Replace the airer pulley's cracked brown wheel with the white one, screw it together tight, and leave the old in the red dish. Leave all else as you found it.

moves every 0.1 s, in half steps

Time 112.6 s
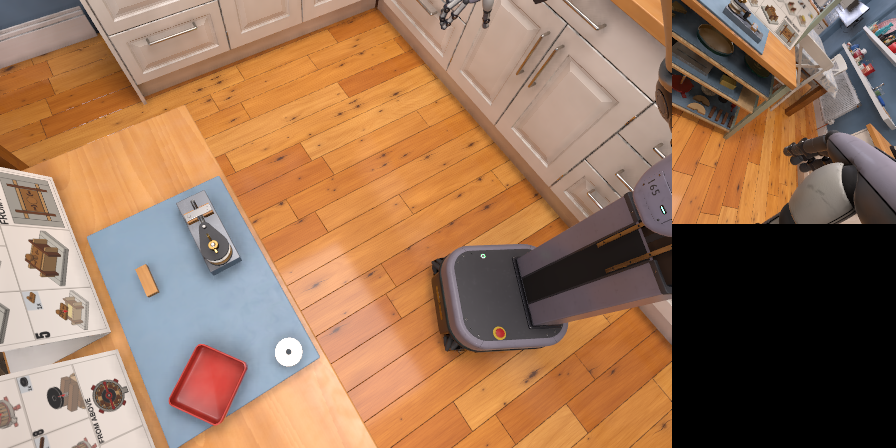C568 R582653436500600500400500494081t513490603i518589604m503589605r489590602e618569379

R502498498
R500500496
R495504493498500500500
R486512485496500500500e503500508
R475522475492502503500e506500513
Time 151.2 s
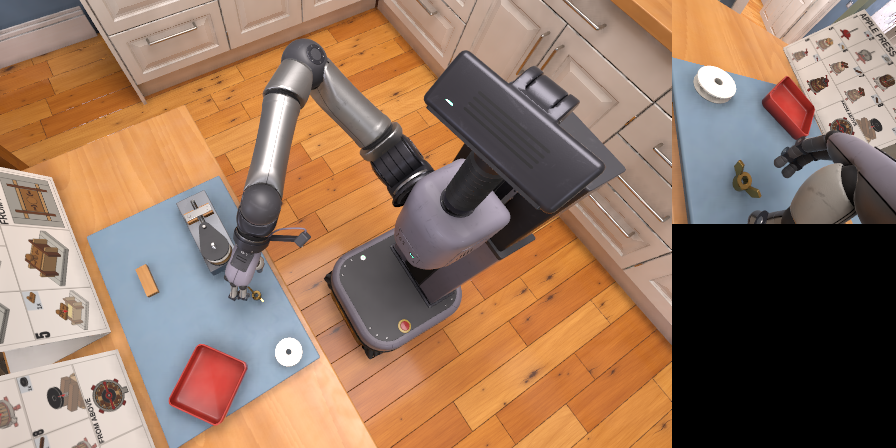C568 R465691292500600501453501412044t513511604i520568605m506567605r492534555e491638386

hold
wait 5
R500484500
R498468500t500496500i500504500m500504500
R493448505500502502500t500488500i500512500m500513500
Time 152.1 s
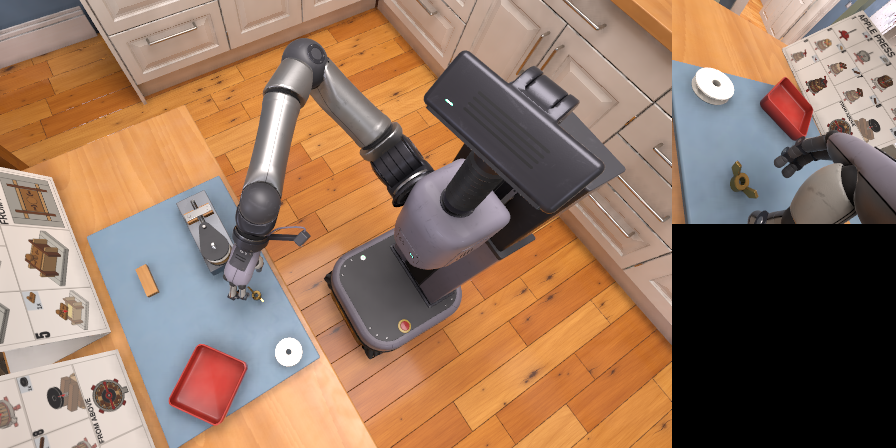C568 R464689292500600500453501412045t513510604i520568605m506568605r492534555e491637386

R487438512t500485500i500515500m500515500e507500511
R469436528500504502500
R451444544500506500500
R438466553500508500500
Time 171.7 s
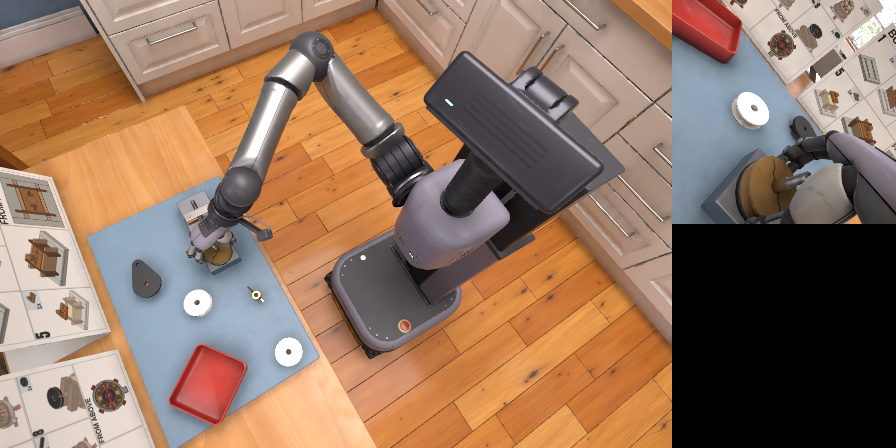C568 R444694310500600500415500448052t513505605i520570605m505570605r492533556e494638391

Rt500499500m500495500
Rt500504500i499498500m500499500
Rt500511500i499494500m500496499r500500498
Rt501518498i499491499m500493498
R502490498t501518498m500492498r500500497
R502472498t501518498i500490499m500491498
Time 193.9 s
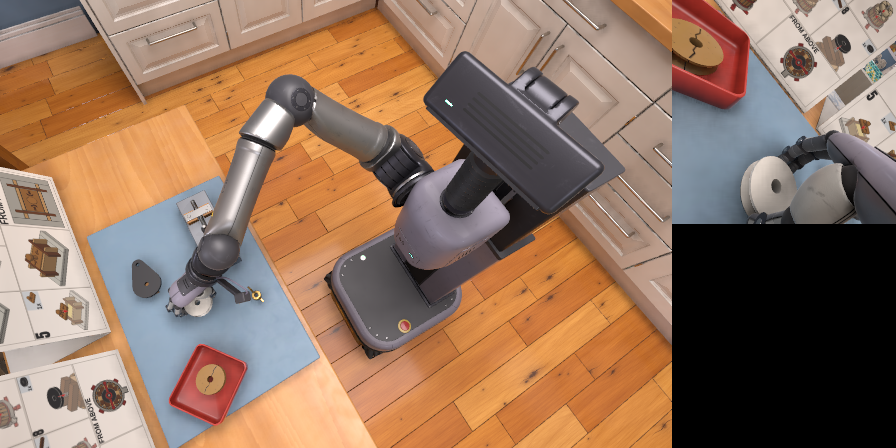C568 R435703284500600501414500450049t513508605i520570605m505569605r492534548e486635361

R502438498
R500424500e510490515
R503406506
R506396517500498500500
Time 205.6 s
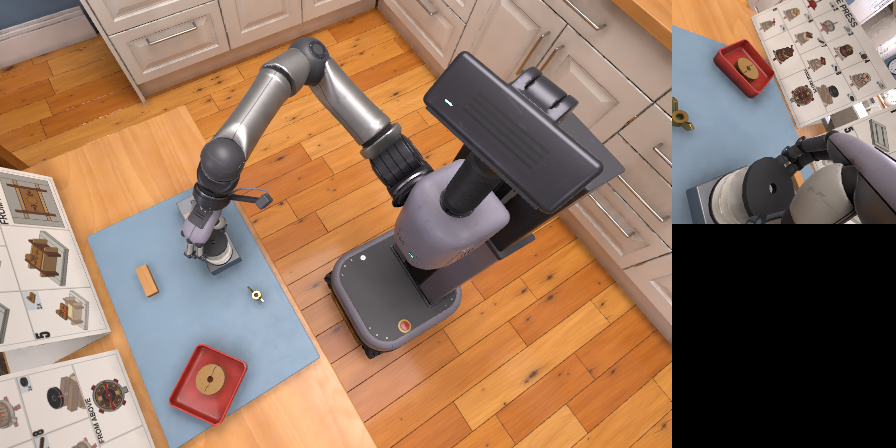C568 R445680310495600504445500417050t512507605i520570605m505569605r492536547e492644394

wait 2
R500500500
R498504498498500498500
R496506498496500496500
R496504498
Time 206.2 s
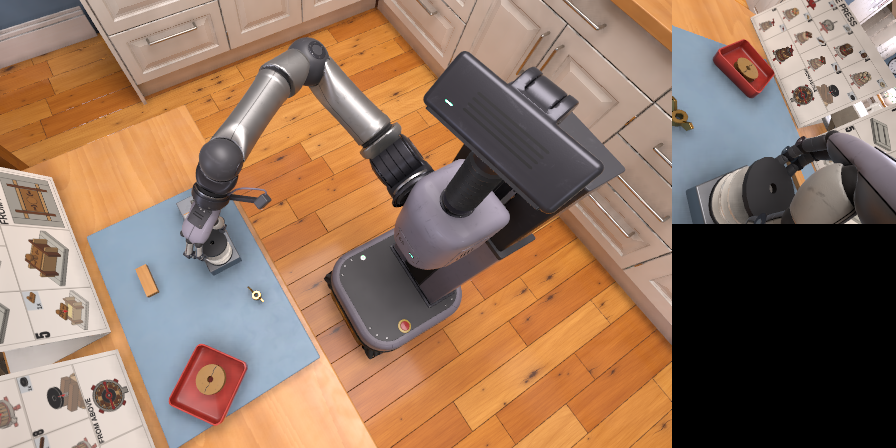C568 R445681310497600502445500417050t512507605i520570605m505569605r492536547e492645395

hold
R500500498
R502500500
R502502500
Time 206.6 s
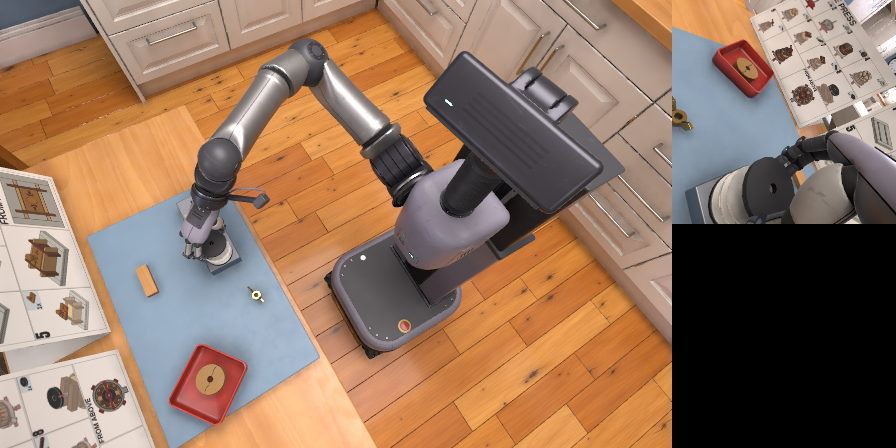C568 R444682310497600502445500417050t512507605i520570605m505569605r492536547e492646395

R502504500
R502508498
R502510498
R502512498
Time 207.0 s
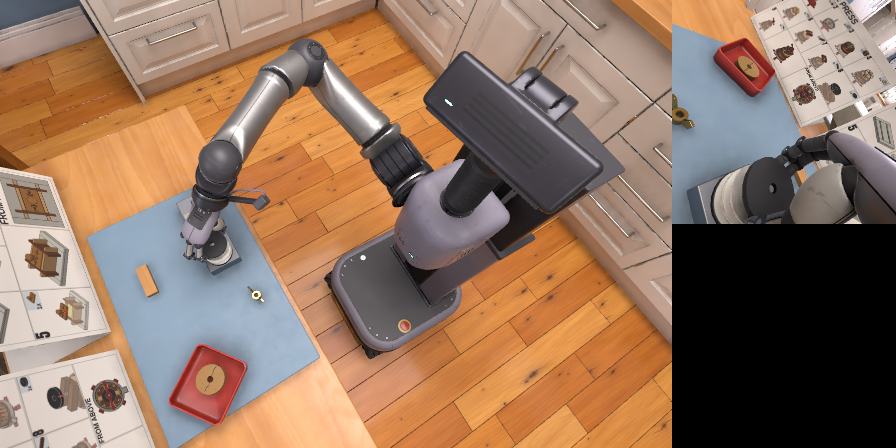C568 R444683310497600501445500417050t512507605i520570605m505569605r492536547e492646395

R502514500
R500514500
R500514500
R500512498
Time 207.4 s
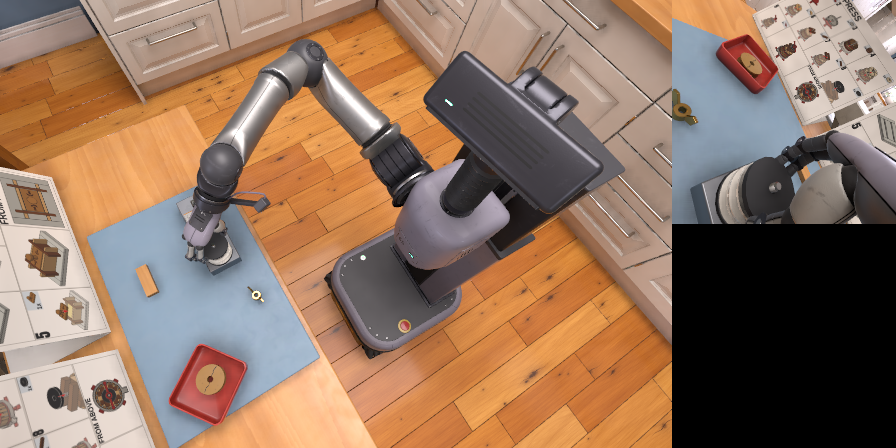C568 R444686310497600502445500417050t513507605i520570605m505569605r492536547e492647395

R502510498
R502506498m501483496
hold
hold
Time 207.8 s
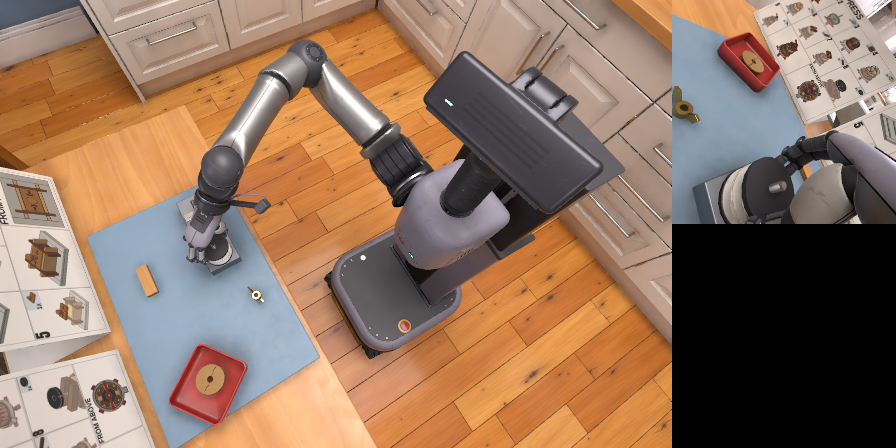C568 R444687310497600502445500417050t513506605i520570605m506569605r492536547e492647395

hold
R499502494
R497506492
R502506498
R506504503
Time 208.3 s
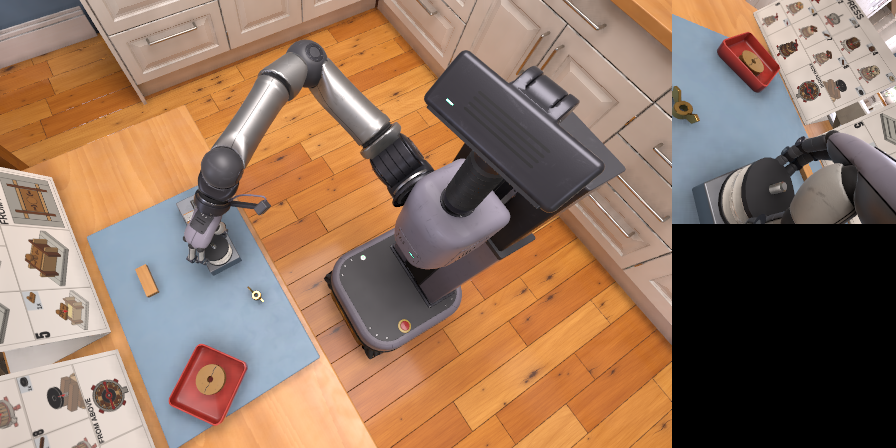C568 R444688309497600502445500417050t512505605i520568605m506568605r492536547e491647395

R508504501
R508504497
R500504498
R494504503
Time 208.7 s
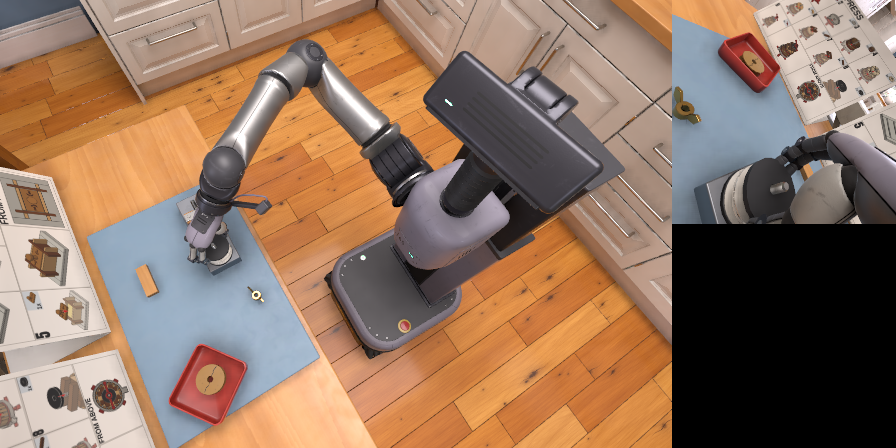C568 R444688309497600501444499417050t511506605i520569605m506568606r492536547e492647395

R498502500
R504502496
R504504496
R502504498t502528495i498487498m500488497
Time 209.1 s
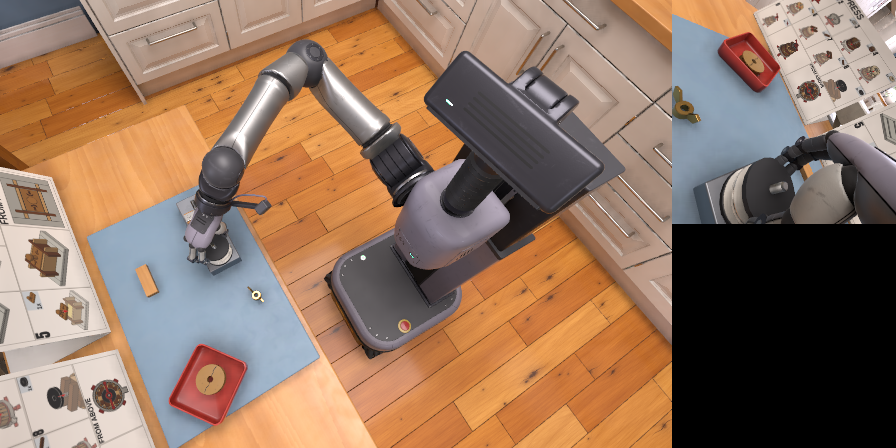C568 R444688309497600501445499417050t512506605i520569605m506568606r492536547e492647395

R500502500t501510500i499496500m500496500
Rt500499500i500501500m500501500
Rt500498500i500502500m500502500
Rt500497500i500503500m500503500
Rt500497500i500504500m500504500
R502498498t500491500i500511500m500512500r500499504
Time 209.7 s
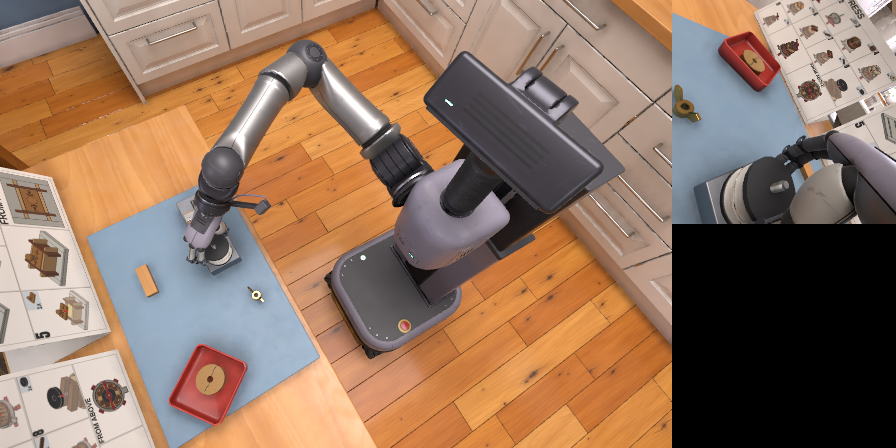C568 R444688310497600502445500417057t512502605i520572606m506571606r492536547e492647395

R502498498t500493500i500510500r500498505
Rr500498505
Rr500499504
R502486500t501501500r500500503
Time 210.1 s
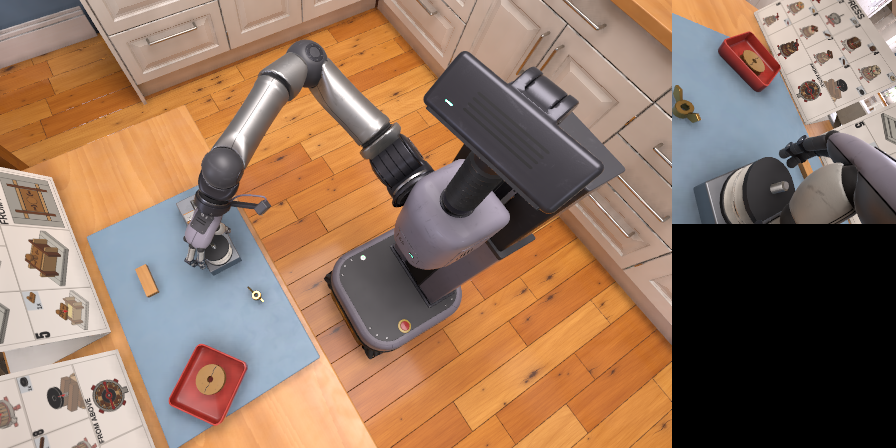C568 R444688310497600502445500417075t512495605i520582606m506582606r492534553e492647395

R502470502
R504446502e504492498
R506430499t500502500i500498500m500498500r500500501
R523434475t500510500i500490500m500490500
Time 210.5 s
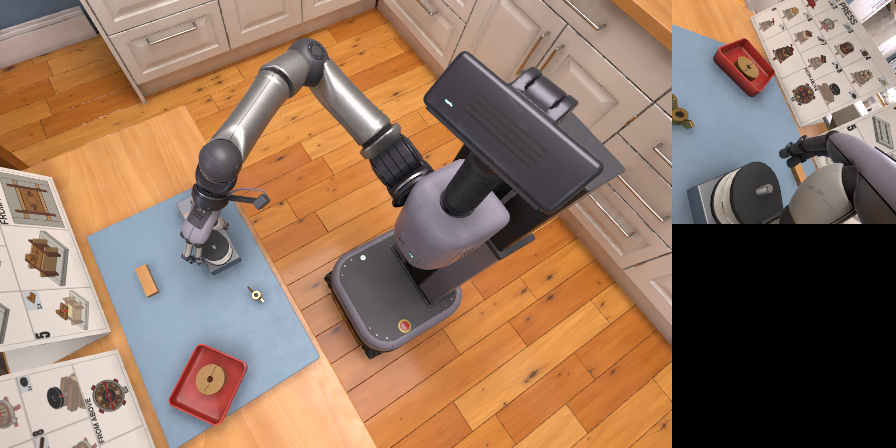C568 R444681310497600501445500417073t513496605i520582606m506582606r492534555e492646395

R546452448500504500500t500511500i500489500m500489500
R572480423500506500500t500510500i500490500m500489500
R584500410500508498500t500509500i500492500m500495500
R583526414500510498500t500503500i500496500m500495500e500458448
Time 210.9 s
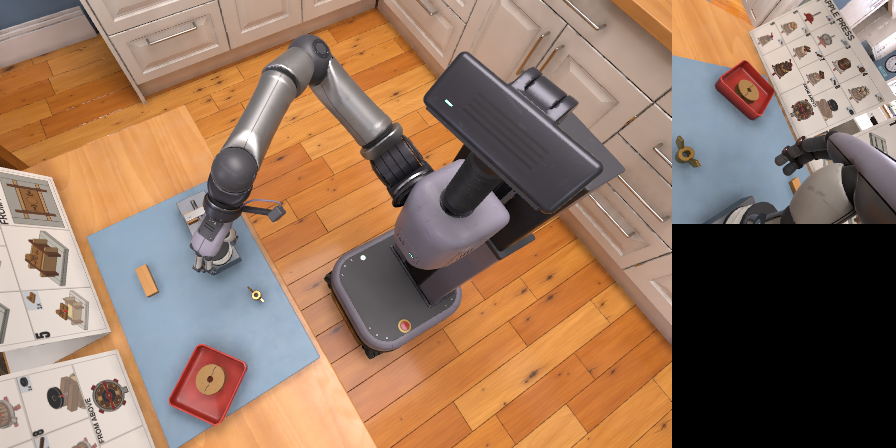C568 R452676302497600502443500418051t513507605i520571606m506571606r492534555e493638389

R572546423498510496500t500503500i500496500m500496500
R556562443498510498500t500500499i500499499m500498499
R540568463498510498500t500511498i499494499m499494498r500500499
R524562481498510498500t499500500i500499500m500499500r499500500
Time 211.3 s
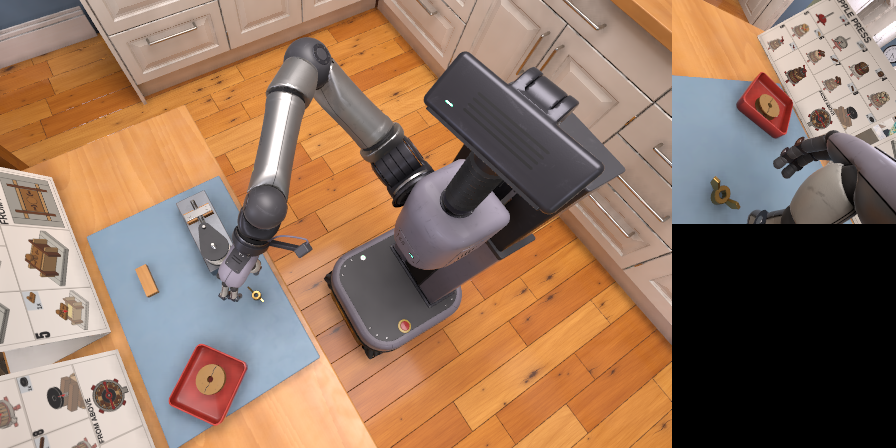C568 R464685289499600501438500422040t513513604i520565605m505566605r492534555e493633381

R511550493498508498500t499500500r500500501
R504532498t500497501r500500501
Ri500501500m500501500
R502506498
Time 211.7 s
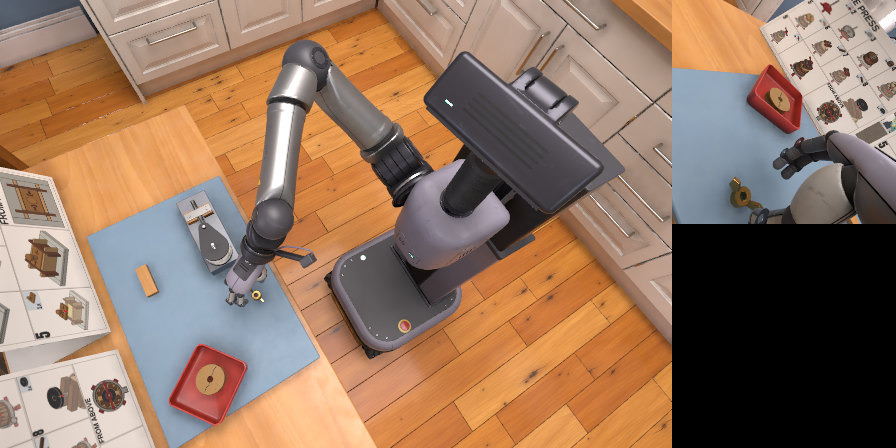C568 R465691288500600500435500424040t512513605i520565605m506566605r492534556e492633379

hold
hold
hold
R502514500500502500500
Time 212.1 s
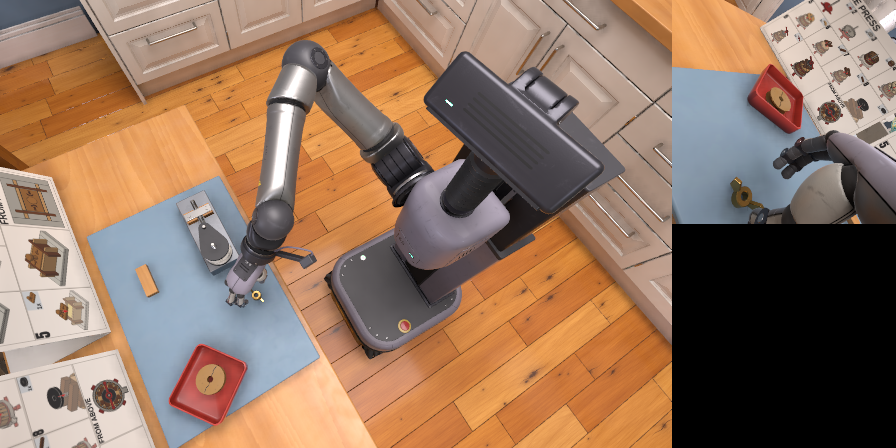C568 R465692288500600500435500424040t513513605i520566605m505566605r492534556e492633379

R504530502e492508499
R506544501e487512495
R506548501
R504544500
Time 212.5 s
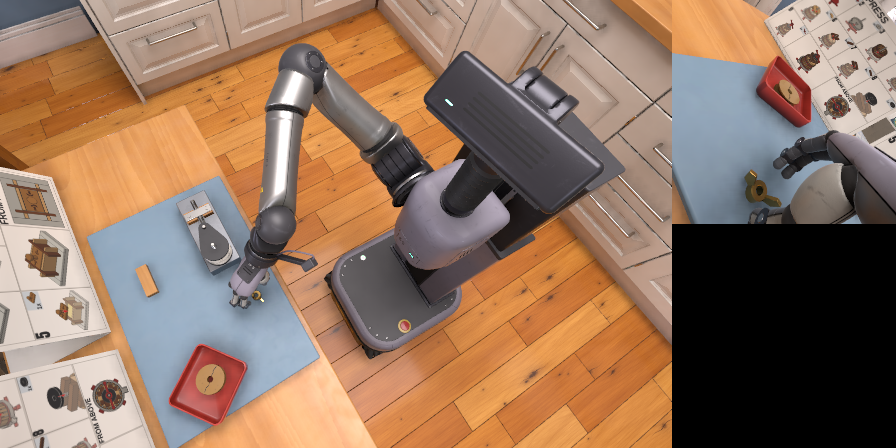C568 R466699289500600500434500425040t513513605i520566605m505566605r492534556e491634379

R504538498t500505500i500496500m500496500
R502524498t500506500i500495500m500495500
R502514498i500495500m500495500
Rt500505500i500495500m500495500
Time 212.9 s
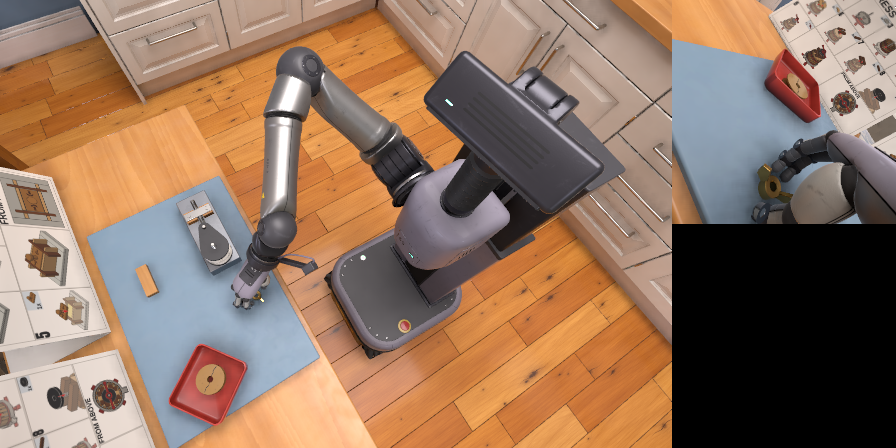C568 R466703289500600500434500425031t513518605i520561605m505562605r492534556e490635378

Rt500505500i500495500m500495500
Rt500505500i500495500m500495500
Rt500506500i500495500m500495500
Rt500505500i500495500m500495500
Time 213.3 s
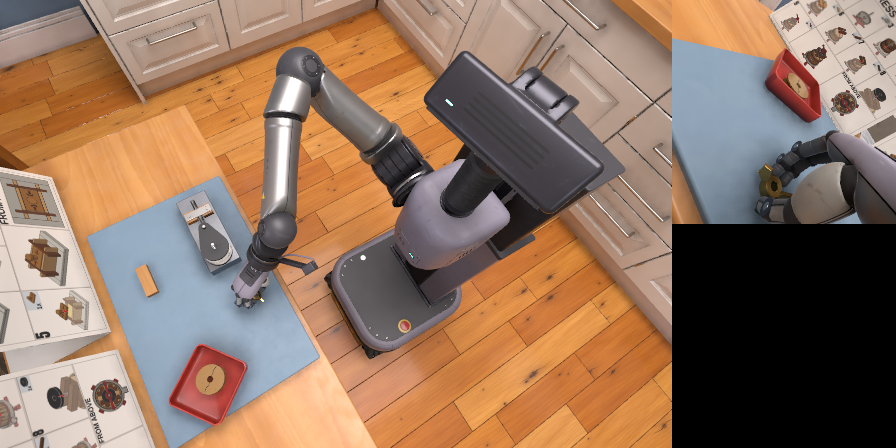C568 R466703289500600500434500425020t513523605i520555605m505556605r492534556e489635378

Rt500506500i500495500m500495500
Rt500506500i500494500m500495500
Rt500504498i499498499m500499499
Rt501510496i499496498m500496498r500500498
